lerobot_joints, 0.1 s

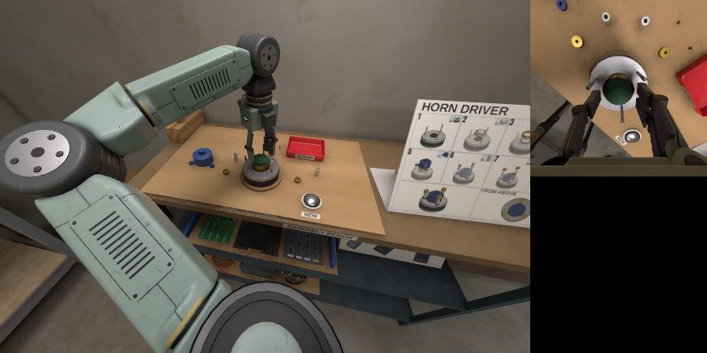R joints -61 114 72 103 62 100 -89, 668 22 113, 0 0 -100, 65 -76 0, 57. Torso joints 554. Base. Camera 238 1 436, 71 1 -70, 2 -100 0
{"j1.pos": -60.8, "j2.pos": 113.7, "j3.pos": 71.9, "j4.pos": 103.3, "j5.pos": 62.2, "j6.pos": 100.4, "j7.pos": -89.3, "grip.pos": 48, "t1.pos": 553.6, "forward.pos": 0.0, "left.pos": 0.0, "turn_left.pos": 0.0}

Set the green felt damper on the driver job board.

{"j1.pos": -61.0, "j2.pos": 112.8, "j3.pos": 72.8, "j4.pos": 104.6, "j5.pos": 63.0, "j6.pos": 99.3, "j7.pos": -89.7, "grip.pos": 48, "t1.pos": 553.7, "forward.pos": 0.0, "left.pos": -0.1, "turn_left.pos": 0.0}
